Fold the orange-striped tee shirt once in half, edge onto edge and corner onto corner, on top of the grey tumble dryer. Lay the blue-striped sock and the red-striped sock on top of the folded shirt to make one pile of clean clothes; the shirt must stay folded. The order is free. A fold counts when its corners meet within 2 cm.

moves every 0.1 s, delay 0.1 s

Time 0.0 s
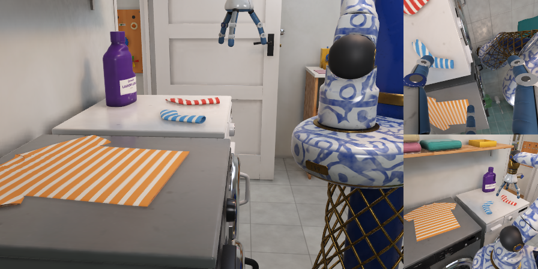C516 R530517574500600500563500423142t500418647i571541647m429541647e607457547

hold
R494503490500506500500t500506500i495497500m505497500
R485508475500515500500t500512500i490494500m510494500
R477512461500523500500t500511500i490494500m510494500
R472515452500529500500t500509499i491495499m509495499
R469516448500532500500t500506500i491495500m509495500
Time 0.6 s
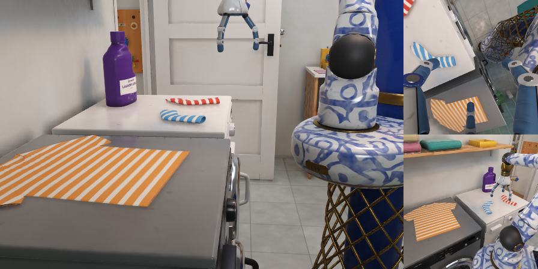C516 R521522559500600501537500407121t500431647i559534647m441534647e600451540

R468517446500533501500t500505500i490495500m510495500
R468517446499533501500t500506500i490494500m510494500
R468516446499533501500t500507500i490494500m510494500
R468516447500533501500t500508500i490494500m510494500
R468516446500533501500t500508500i490494500m510494500
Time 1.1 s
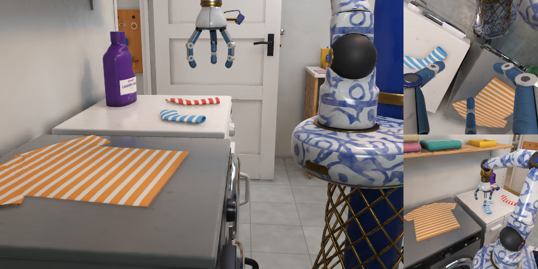C516 R504531531501600501476501403092t500441647i545526647m455526647e582445526

R469516444499534501500t500508500i490494500m510494500
R471517444499534501500t500508500i490494500m510494500
R473517444499534501500t500509500i489494500m511494500
R475517444499534501500t500510500i489494500m511494500e465507485
R478517443499535501500t500512500i495497500m505497500
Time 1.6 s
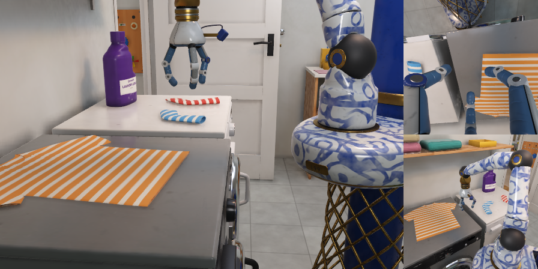C516 R490541501501600500423501436060t500454647i530517647m470517647e562448521

R480517442500535501500t500512500i496498500m504498500
R483518442500535501500t500512500m502499500e465514485
R485518443500534501500t500503499i493496498m507496498e465517486
R487518443499535501500t500510497i484491494m516491494e466519485
R489518443499535501500t500502499i498499499m502499499e467521482
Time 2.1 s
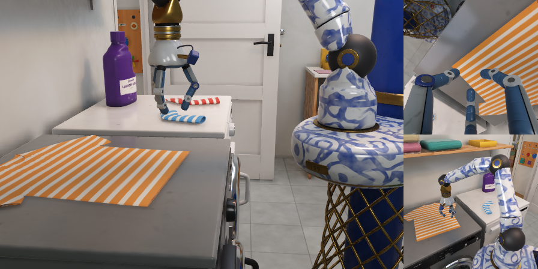C516 R481550470501600501400501495037t500468646i521512645m479512645e543456512

R490518443499535501500t500508498i495497498m505497498e467524480
R491518442500535501500t500499502i509505503m491505503e467526477
R491518443500534501500e469528473
R491517444499533501500e472530472
R492516449499531501500e475531473
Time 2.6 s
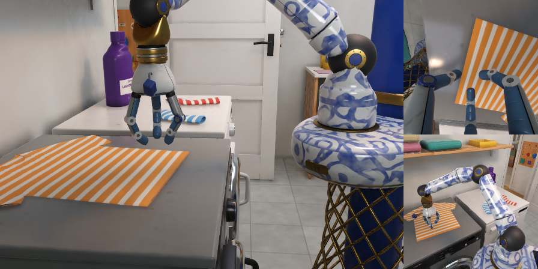C516 R476560440501600501417500556041t500471647i525514646m476514646e526471498

R493514455499528501500e479530475
R494512462500523501500e484527477
R495510470500518501500e490521479
R497507481499512501500
R499503492
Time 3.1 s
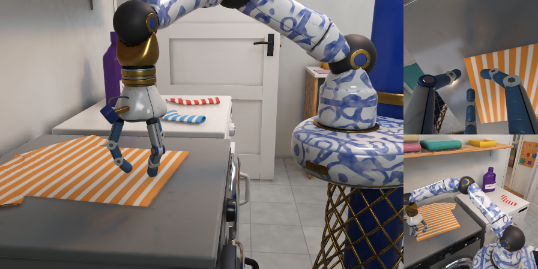C516 R474566422500600500444500583043t500471647i525515646m475515646e519483486

hold
R500499500500500500500
hold
R500500500
R499509500
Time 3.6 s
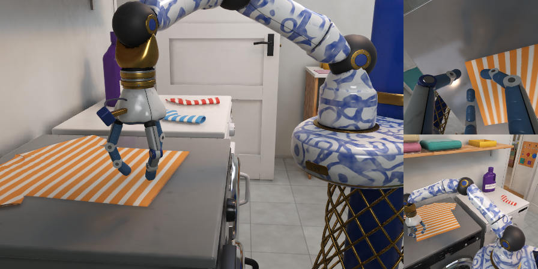C516 R473566421500600500445500584043t500471647i525515646m475515646e519483486

R499523499e492515502
R499529498e489521502
R499528499500501500500
R499523499
R500517499
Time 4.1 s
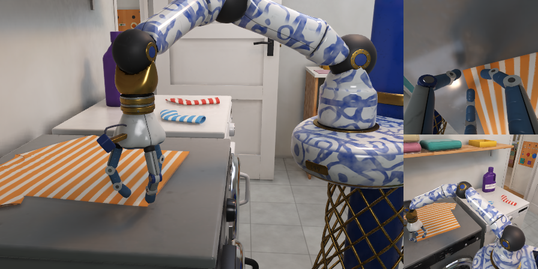C516 R473579421501600500446500584043t500471647i526515646m475515646e515491486

R500510499
hold
hold
Rt500486500i493496502m507496502
Rt500484500
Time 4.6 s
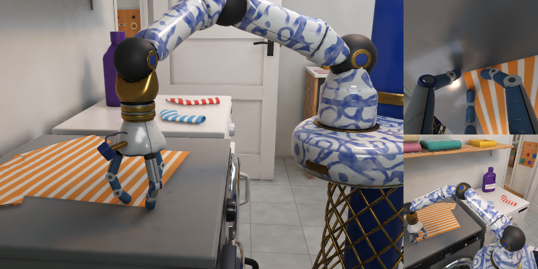C516 R473580420500600501446499584043t500468647i525514646m475514645e514492485

Rt500484499i492495501m507496502
Rt500491499i490494499m509495500
Rt500498500i490494498m509495499
Rt500501500i490494497m509495498
Rt500502500i490494497m509495498
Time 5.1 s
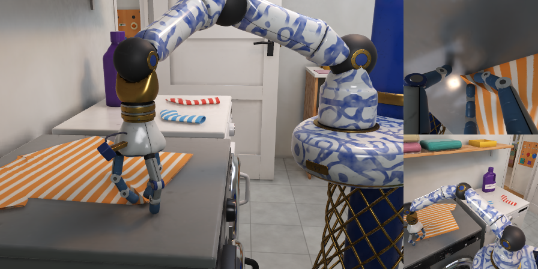C516 R473580420500600500446500584030t500453646i510506645m490505644e514492486

Rt500503501i491494497m509495498
Rt500504501
Rt500505501
Rt500506500
Rt500506499m507499497
hold
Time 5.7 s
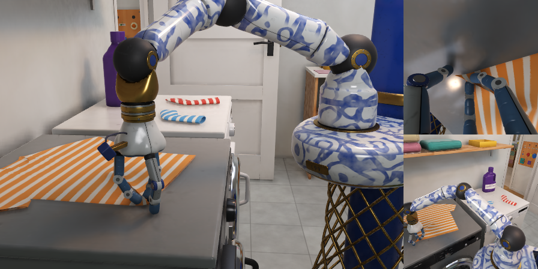C516 R473580420501600499446501584025t500455647i509502645m493501644e514492486

R500504501t500504498
R499492502500498500500t500500499
R498476504498495499500t500497500
R498460509495489497500t500496501
R498452516492484496500t500497501
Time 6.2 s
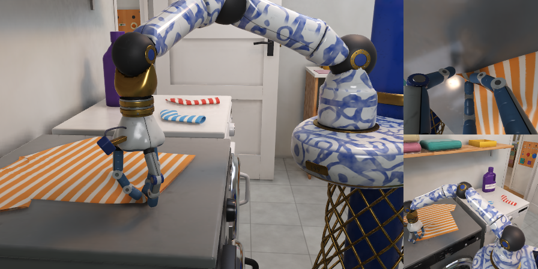C516 R472573421502600497441503581023t500458646i509501645m492501644e515488490

R497454525489478495500
R497458531486474495500t500499500
R497465535484472496500
R496472536483472497500
R496479537482473498500
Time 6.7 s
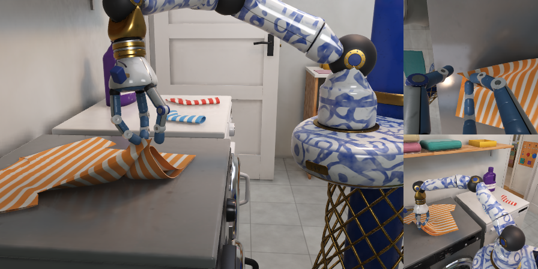C516 R471551435514596477414523545025t500455646i509502645m492501644e517487512

R497485537481474499500
R500492535481474501500
R503499532480474502500
R507507529479475503500e506518530
R510515529478477504500e510511529
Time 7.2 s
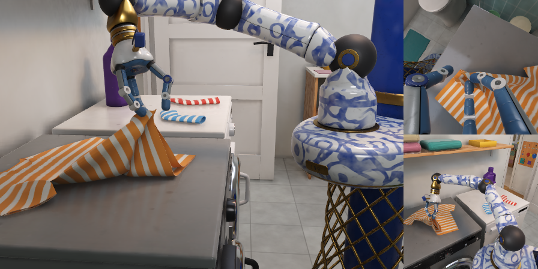C516 R471546453529584455404527490024t500455646i508502645m493500644e519498531

R513523530478478505500e512512529
R514530530479480506500e512516528
R514532525483485506500e510515523
R513531519487489505500e507512516
R510527512490492503500e504507508
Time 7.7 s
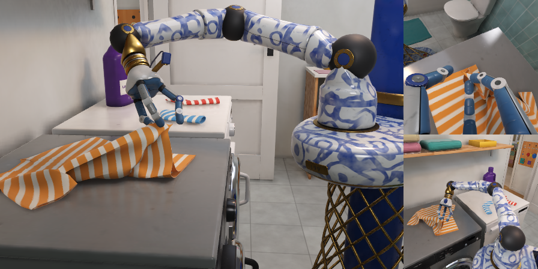C516 R479560467539568438413507452024t500455646i508502645m493500644e525504545

R507521508493494502500e502505504
R503512504
R501504501
hold
hold
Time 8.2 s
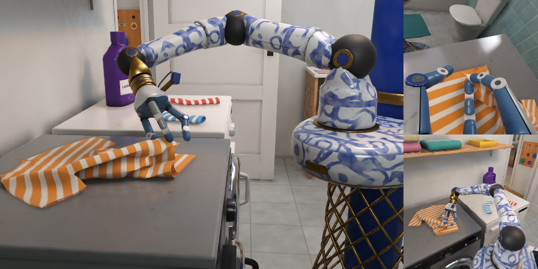C516 R482567470542564436416500446024t500455646i508502645m493500644e526506546

hold
R505506502e502495501
R510512503e504491502
R511515504e504492502
R510514504e503492501
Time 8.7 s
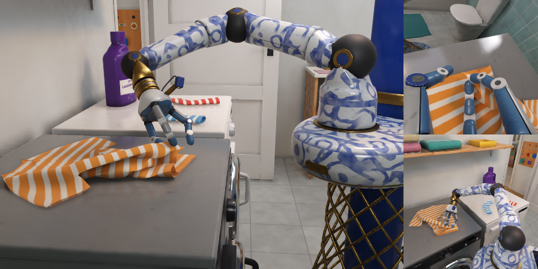C516 R485571471542564436416500446024t500455646i508502645m493500644e527504546

R508511503e503496502
R507508503e503499503
R504505502
hold
hold
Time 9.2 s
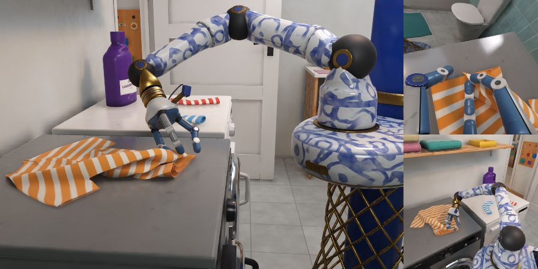C516 R488575472542564436416500446024t500455646i508502645m493500644e528503547

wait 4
Ri498501500m503502500
Ri506506499m494507500
Ri506506500
Ri506505499m494506500
Ri509506501m490506502
Ri510506501m489507502
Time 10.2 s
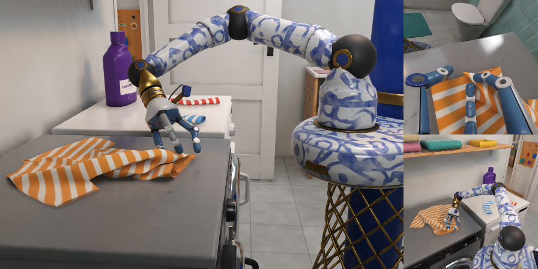C516 R488575472542564436416500446034t500455646i514508645m487507644e528503547

Ri511506502m489507502
Ri509505501m490506501
hold
hold
hold
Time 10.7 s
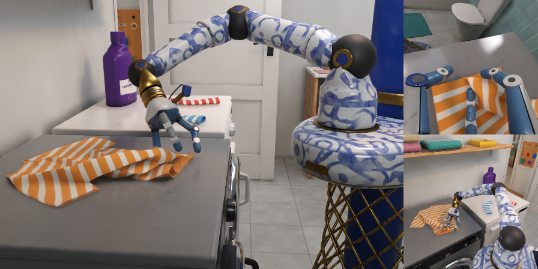C516 R488575472542564436416500446053t500455646i527515646m476514646e528503547

hold
R495485507t500505500i498499500m498500501
R491468513502500502500t500511500
R490452509510500506500t500512500
R489446498516501510500
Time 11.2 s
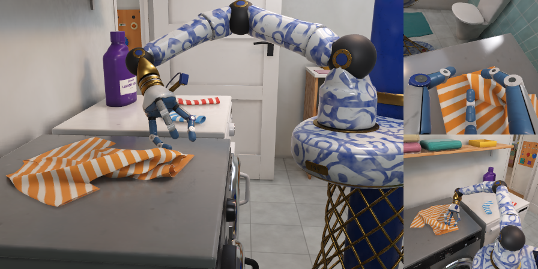C516 R484563476539570440416500446048t500464647i526515646m474515646e530494546

R480457478515504510500t500505498i490494497m510494497
R469473462509507508500t500501500i499500500m501500500
R461486454504509506500t500503499i497498499m503499499
R460494453502510504500t500509498i492496497m508496497
R458501453501510505500t500502501i503502501m497502501e476509459
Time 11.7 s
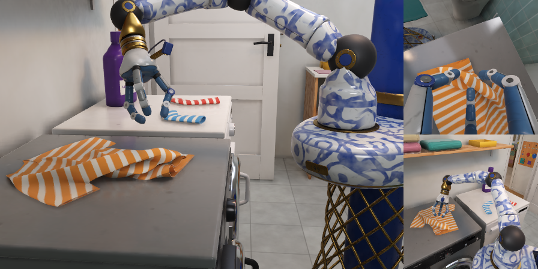C516 R468550458522583449410497457035t500471645i520512645m479512645e524484528

R458508453501510506500e478511458
R457514455503510507500
R457519458504511508500
R459523461505511508500
R462524464505510509500
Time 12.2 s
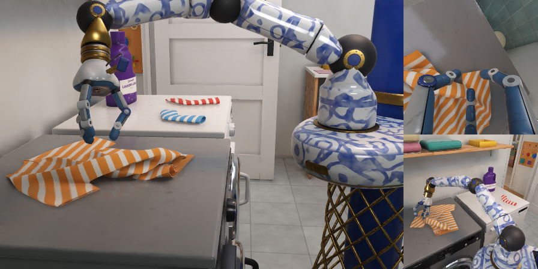C516 R445557435504588452404490472042t500471647i525514646m475514646e514493503

R466523469505509509500
R471521474505508508500
R476518479504506506500
R481514483503505505500
R489509492
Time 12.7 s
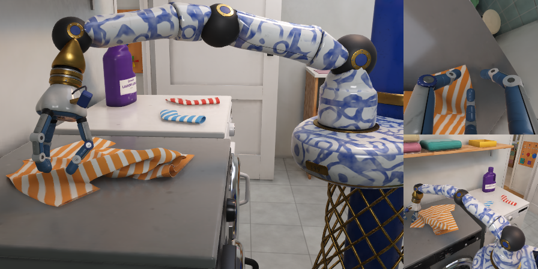C516 R430567421489591459403481483042t500471647i525515646m475514646e511506482

hold
R498501501
R499501500
hold
hold
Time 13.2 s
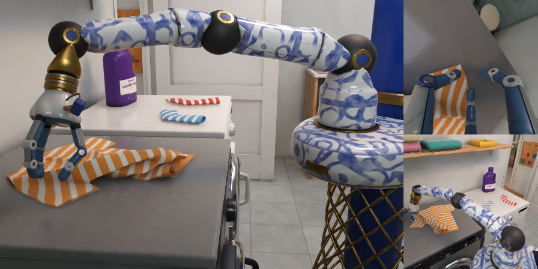C516 R429568421488591460404479483042t500471647i525515646m475514646e511507481

hold
R501510502501501500500
R502521503502501500500
R502523503503501499500
R502520503503501499500
R502516502
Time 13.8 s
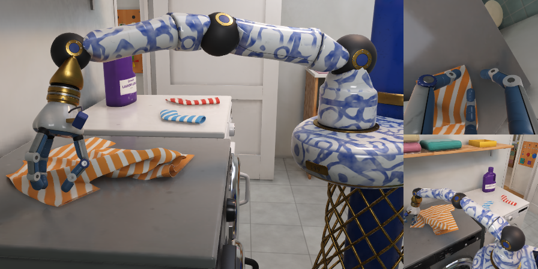C516 R430576422488592463403481484042t500471647i525515646m475514646e510510481

R501511502501500500500
hold
R500504500m499500500
Rt500497501
hold
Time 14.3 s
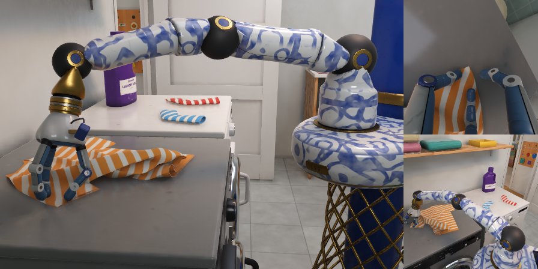C516 R431579422488593464403481484041t500472646i525515646m476515646e510510482

Rt500496501
Rm498499501
Rt500495501
Rt500495502
Rt500505501i508504500m506495500
Rt500510502i511506500m508495500
Rt500511501i511506500m508494500
R499503500t500513499i509505500m509494499
Rt500515497m510494498
Rt500514496m510493497
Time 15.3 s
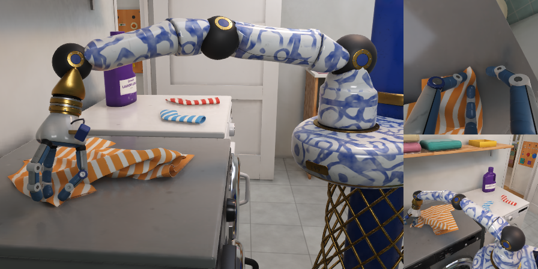C516 R431579423488593464403481484032t500487646i537521647m486509646e510510482

Rm511493496
Rm510493496
hold
hold
hold
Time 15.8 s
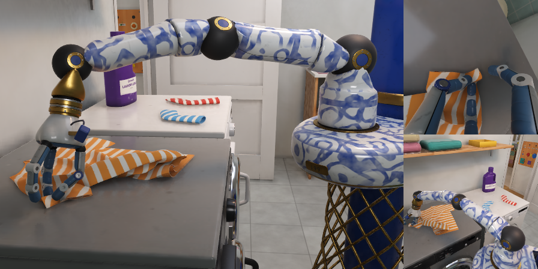C516 R430579423488593464403481484026t500494645i539522647m490508646e510510482

R500488504500504499500
R500474510499509499500
R500463518499514499500e504469525
R500458525498519498500e506466530
R500458531497523497500e509465532
R500460535496526497500e512467533
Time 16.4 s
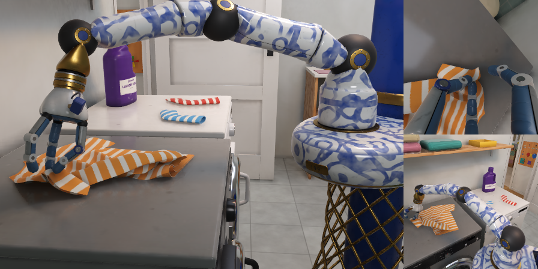C516 R430563431481592466402483509025t500494645i539522647m492508647e513494495

R500463538495528497500e515468533
R499467541494529497500
R499472544493530497500
R500477547491531498500
R500482549490531498500
